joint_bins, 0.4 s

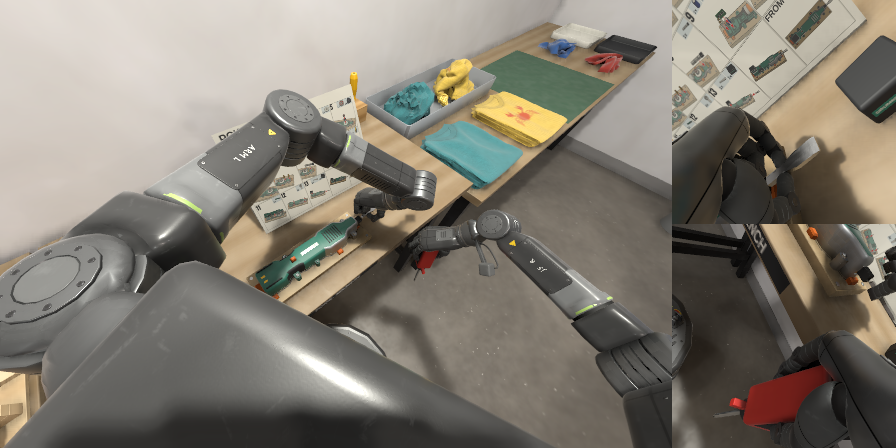R joints 51 31 -71 78 -89 62 112, 432 -87 -26, 2 -2 -100, -19 98 -2, 34, tips 5 20 124, 22 66 126, 5 71 127, -13 60 122, -28 61 108. L joints 83 9 -116 79 72 -100 140, 452 123 34, -19 11 -98, -35 -93 -4, 0, tips 18 -36 106, 19 -55 108, 7 -45 62, -10 -43 56, -22 -42 50. Torso joints 394. Base. Head 26 57. Camera 56 29 612, 48 24 -84, 43 -90 0

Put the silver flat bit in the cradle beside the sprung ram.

128 128 128 128 128 128 128 49 128 128 128 128 128 128 128 128 128 128 128 128 128 128 128 132 128 123 132 132 131 131 1 128 128 128 128 128 128 128 128 128 128 128 128 128 128 128 127 128 128 128 128 128
